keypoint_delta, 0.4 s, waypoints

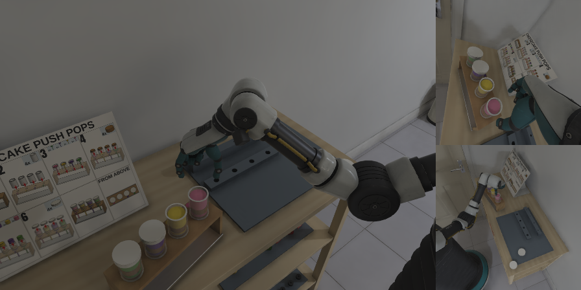R -42 563 557, -1 100 -6, -100 -1 0, 44, tips 15 6 124, 15 87 126, 6 43 74, -10 40 66, -21 39 60. Base. Camera 803, 0 65 76, 100 -1 0

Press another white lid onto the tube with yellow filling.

R520506524508499494491499500t500494500i500506500m500500500r500500500l500500500 B500500500
